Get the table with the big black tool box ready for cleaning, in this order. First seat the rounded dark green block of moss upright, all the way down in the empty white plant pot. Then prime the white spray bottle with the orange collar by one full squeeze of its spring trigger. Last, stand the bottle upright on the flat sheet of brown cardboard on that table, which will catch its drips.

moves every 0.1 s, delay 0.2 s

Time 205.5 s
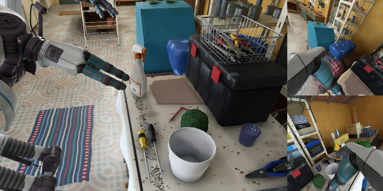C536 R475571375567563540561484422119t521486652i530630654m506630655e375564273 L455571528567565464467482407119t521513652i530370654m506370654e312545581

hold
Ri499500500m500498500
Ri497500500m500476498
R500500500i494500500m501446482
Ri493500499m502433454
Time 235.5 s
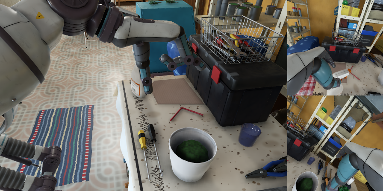C536 R516560353541591499590459513076t521492653i522622655m509554593e392564277 L491591489528578444411500455027t521475653i522410655m509446593e368555588

hold
L500502499
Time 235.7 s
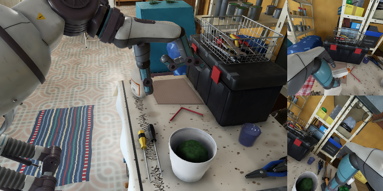C536 R517561353541591499590460513076t521492653i522622655m509554593e392564277 L492595486532577445413500450026t521475653i522410655m509446593e370553587

hold
hold
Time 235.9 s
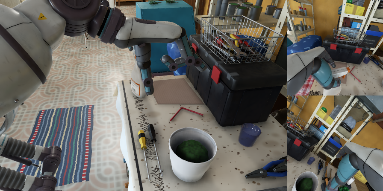C536 R517561353541591499590460513076t521492653i522622655m509554593e392564277 L493596486532577445414500450026t521475653i522410655m509446593e372552586

Lt500497500i500504500
Lt500495500i501506500
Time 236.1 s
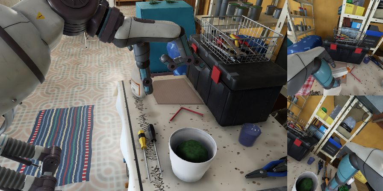C536 R517561353541591499590459513076t521492653i522622655m509554593e392564277 L492596486532577445413500450026t521475653i522410655m509446593e372552586

Li501506500
Lt500496500i501506500
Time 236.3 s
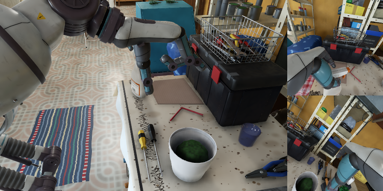C536 R517561353541591499590460513076t521492653i522622655m509554593e392564277 L493596486532578445413500450024t521473653i522412655m509446593e372552586

Lt500496500i500506500
L500500500t500496500i500505500
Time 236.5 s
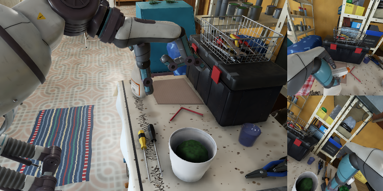C536 R517561353541591499590459513076t521492653i522622655m509554593e392564277 L493596486532578445413500450019t521470653i523416655m509446593e372552586

Lt500496500i501506500
Lt500496500i501506500
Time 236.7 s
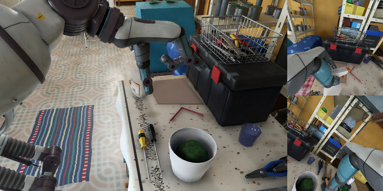C536 R517561353541591499590459513076t521492653i522622655m509554593e392564277 L493596486532578445413500450015t521468653i523420655m509446593e372552586

Lt500495500i500501500
Lt500499500i500502500
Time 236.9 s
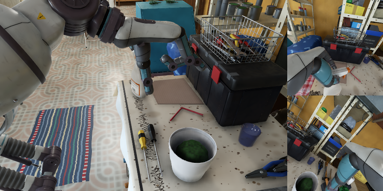C536 R517561353541591499590460513076t521492653i522622655m509554593e392564277 L493596486532578445413500450012t522466653i523422655m509446593e372552586

Lt500491498i501511497m500500499
Lt501483495i503522493m500500496
Lt502474491i505528489
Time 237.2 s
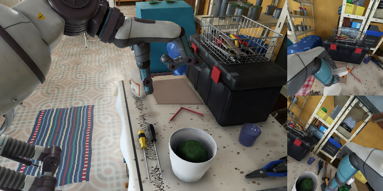C536 R517561353541591499590459513076t521492653i522622655m509554593e392564277 L493596486532578445413500450010t522464654i523422656m509446593e372552586

Lm500500496
Lt503473491i505528489m500500496
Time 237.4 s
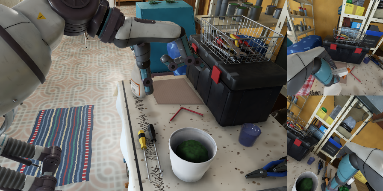C536 R517561353541591499590460513076t521492653i522622655m509554593e392564277 L493596486532578445413500450009t522464653i524424655m509446592e372552586

Lm500500496
Lm500500496
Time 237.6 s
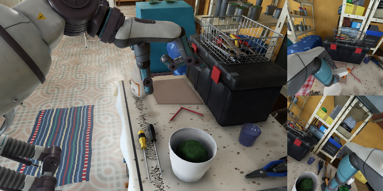C536 R517561353541591499590460513076t521492653i522622655m509554593e392564277 L493596486532578445414500450007t521463653i524425655m509446589e372552585

hold
Lm500500496
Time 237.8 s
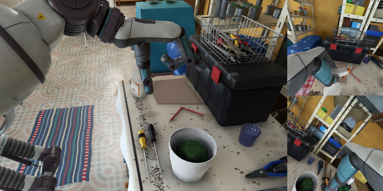C536 R517561353541591499590460513076t521492653i522622655m509554593e392564277 L493596486532578445414500450007t521463653i524425655m509446586e372552585

L500495500
L500486500m500500496
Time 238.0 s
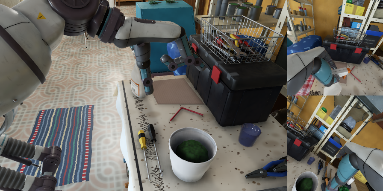C536 R517561353541591499590460513076t521492653i522622655m509554593e392564277 L493596486532578445413500450007t521463653i524425655m509446584e372552585

L504477500500499500500
L511474500m500499498e505491493
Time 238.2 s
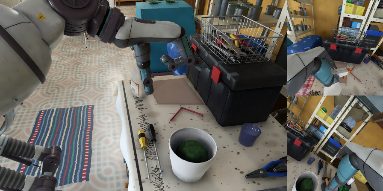C536 R517561353541591499590460513076t521492653i522622655m509554593e392564277 L493596486531578445413500450007t520463653i524425655m509446581e372552585

L519476500e511492491
L526483500e515493490
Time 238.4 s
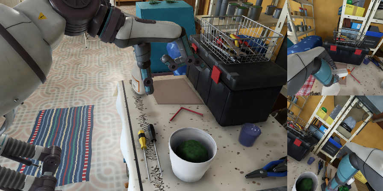C536 R517561353541591499590460513076t521492653i522622655m509554593e392564277 L494592486532578446414500449007t520463653i524425655m509445579e372550584

L528489501
L528492500
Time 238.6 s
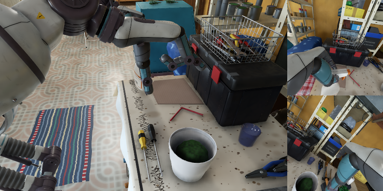C536 R517561353541591499590459513076t521492653i522622655m509554593e392564277 L499587486532578446414500449007t519463653i524425655m509445579e374548582

L527492500
L527494500
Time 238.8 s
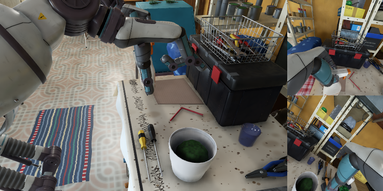C536 R517561353541591499590460513076t521492653i522622655m509554593e392564277 L505585486531578446414499449007t519463653i524425655m509445579e378547580

L527496501t507474491
L528498501
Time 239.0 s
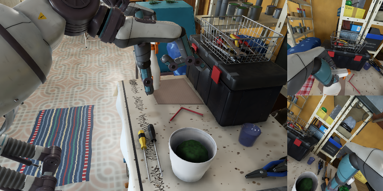C536 R517561353541591499590460513076t521492653i522622655m509554593e392564277 L511584486531578446414499449007t519463653i524425655m509445579e382546578

L528499501
L528500500
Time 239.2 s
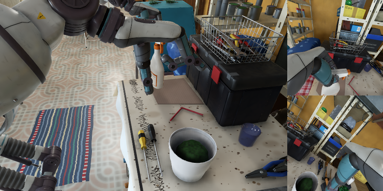C536 R517561353541591499590460513076t521492653i522622655m509554593e392564277 L517584486531578446414499449007t519462653i524425655m509445579e386545575

L527503500e521504491
L527504500
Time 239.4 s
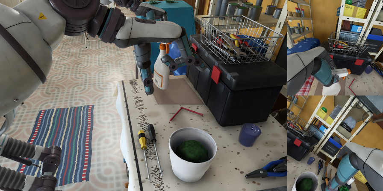C536 R517561353541591499590460513076t521492653i522622655m509554593e392564277 L522585486531578446414499449007t520462653i524425655m509445579e390545573

L526506501
L523505501
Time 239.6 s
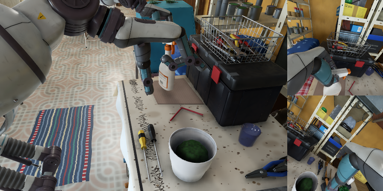C536 R517561353541591499590460513076t521492653i522622655m509554593e392564277 L530586486531578446414499449007t520462653i524425655m509445579e394545571

L516503501
L506500500
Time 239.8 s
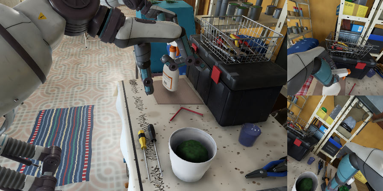C536 R517561353541591499590460513076t521492653i522622655m509554593e392564277 L536588486531578446414499449007t520462653i524425655m509445579e399546568

Lt508474491
hold
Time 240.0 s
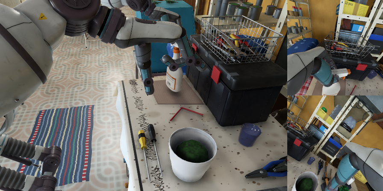C536 R517561353541591499591460513076t521492653i522622655m509554593e392564277 L539589486531578446414499449007t520462653i524425655m509445579e402547567

hold
hold
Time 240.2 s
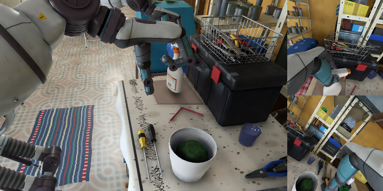C536 R517561353541591499590460513076t521492653i522622655m509554593e392564277 L539589486532578446414500449007t520462653i524425655m509445579e402547567

L500505501
L500511500
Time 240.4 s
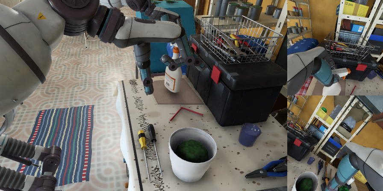C536 R517561353541591499590460513076t521492653i522622655m509554593e392564277 L538589486532578446414500449008t521463653i524425655m509445579e402547567

L499514500
L499512500500500499500
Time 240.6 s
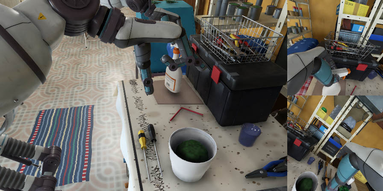C536 R517561353541591499590460513076t521492653i522622655m509554593e392564277 L539591486532578446414500449008t521463653i524425655m509445579e402547567

L499507501
hold
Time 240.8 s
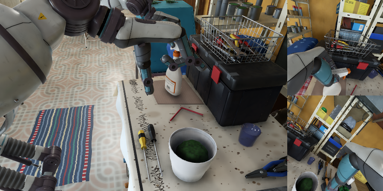C536 R517561353541591499590460513076t521492653i522622655m509554593e392564277 L539594486532578446414500449008t521463653i524425655m509445579e402548567

hold
hold
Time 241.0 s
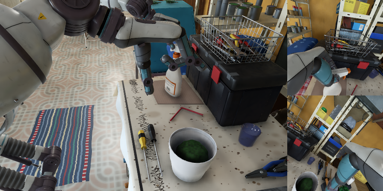C536 R517561353541591499590460513076t521492653i522622655m509554593e392564277 L539596486532578446414501449008t522463653i524425655m509445579e402548567

L499500500t504480494i503521492
Lt501493498i501507498
Lt500501500i500499500
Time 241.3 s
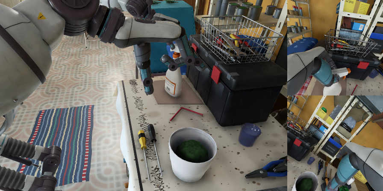C536 R517561353541591499590460513076t521492653i522622655m509554593e392564277 L539596486532578446414501449008t522463653i524425655m509445579e402548567

hold
hold
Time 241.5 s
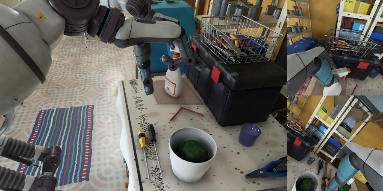C536 R517561353541591499590460513076t521492653i522622655m509554593e392564277 L538596486533578446414501449008t521463653i524424655m509445579e402548568

Lt501500500i500500499
Lt501503500i500498500
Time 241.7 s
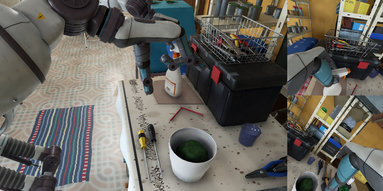C536 R517561353541591499590460513076t521492653i522622655m509554593e392564277 L538596486533578446414501449011t521465653i523422655m509445579e402548568

Lt501507500i499492500m500501503
Lt500510500i498488499m500500505
Lt500510500i499489499m500500507
Lt500510500i499490499m500500508
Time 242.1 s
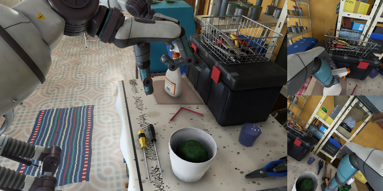C536 R517561353541591499590460513076t521492653i522622655m509554593e392564277 L538596486533578446414501449015t522467653i523420655m509445579e402548568

Lt500510500i499491500m499500507
Lt500511500i500490500m499500506
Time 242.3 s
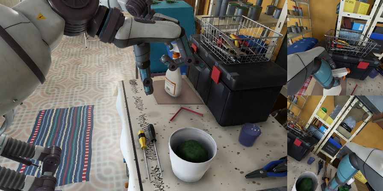C536 R517561353541591499590460513076t521492653i522622655m509554593e392564277 L538596486533578446414501449026t522474653i522411654m509445583e402548568

Lt500507500i500493500m500500504
Lt500502500
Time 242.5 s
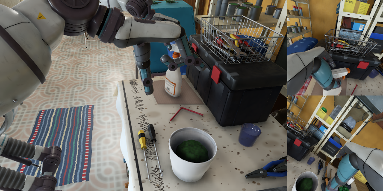C536 R517561353541591499590460513076t521492653i522622655m509554593e392564277 L538596486533578446414501449034t522480653i522406654m509445589e402548568

hold
hold
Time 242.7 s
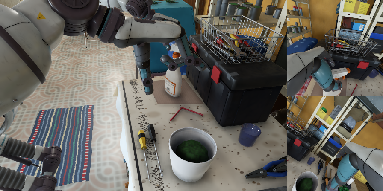C536 R517561353541591499590460513076t521492653i522622655m509554593e392564277 L538596486533578446414501449043t521486653i522400654m508445592e402548568

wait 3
L500499500
L498494504
L494486509500501501500
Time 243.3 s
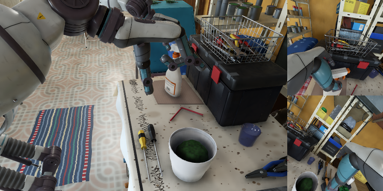C536 R517561353541591499590460513076t521492653i522622655m509554593e392564277 L538596486532578446414501449043t522485653i522399654m509445592e402548568

L488477515
L482470517
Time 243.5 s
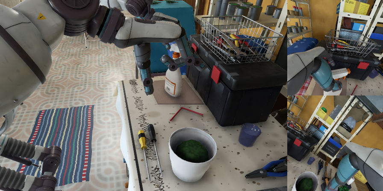C536 R517561353541591499590460513076t521492653i522622655m509554593e392564277 L538594487532578446414501449043t522485653i522399654m509445592e402548568

L474467514e475498514
L467468509e473498514
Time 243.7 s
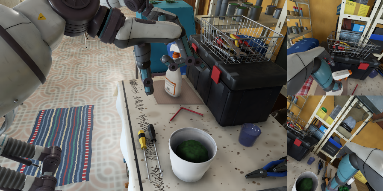C536 R517561353541591499590460513076t521492653i522622655m509554593e392564277 L535589491532578446414500450043t522485653i522399654m509445592e399548570

L466471506
L468474505
